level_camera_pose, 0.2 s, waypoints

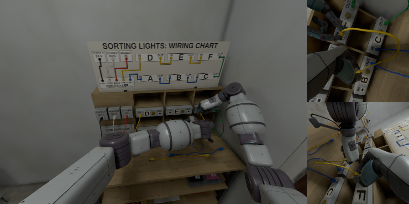R 343 458 675, -8 88 47, -99 -4 -10, 3, tips 21 41 153, 24 73 154, 9 56 79. L 230 571 652, -44 79 43, -39 27 -88, 2, tips 20 -42 153, 24 -73 155, 9 -56 79. Base. Head 0 29. Camera 694, 0 48 88, 100 0 0
R586615419492588547401496490003t500500500i500500500m500500500 L558643413456579543461527412002t500500500i500500500m500500500 B500500500 E500500

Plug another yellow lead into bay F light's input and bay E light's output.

R586614419492589545401495491000t501506499i501494498 L557643413456579543461526412001t502493498i501506498m500500499
